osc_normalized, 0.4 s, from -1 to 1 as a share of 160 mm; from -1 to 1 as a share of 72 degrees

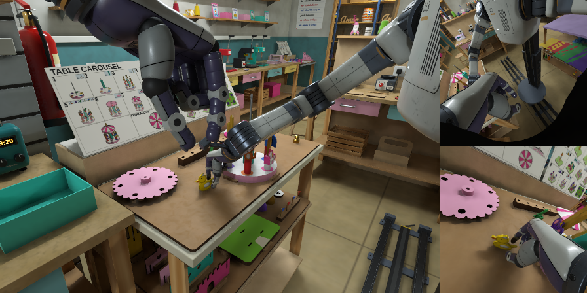R 567 -153 35, 17 8 -98, 67 -74 5, 11, tips 15 28 124, 15 65 125, 6 44 75, -10 40 66, -22 39 59. L 402 319 385, -29 17 -94, 50 87 0, 6, tips 15 -32 124, 15 -62 125, 7 -43 74, -10 -40 66, -21 -39 59. Base. Camera 307 540 471, 29 -87 -39, -95 -32 0

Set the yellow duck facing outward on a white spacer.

[0.000, 0.000, 0.000, 0.000, 0.000, 0.000, 0.94, 0.004, 0.038, 0.002, 0.002, -0.034, 0.000, 0.000, 0.000, 0.000, 0.000, 0.000, 0.000, 0.000, 0.000, 0.000, 0.000, 0.000, 0.000, 0.000, 0.000, 0.000, 0.88, 0.000, 0.000, 0.000, 0.000, 0.000, 0.000, 0.000, 0.000, 0.000, 0.000, 0.000, 0.000, 0.000, 0.000, 0.000, 0.000, 0.000, 0.000]
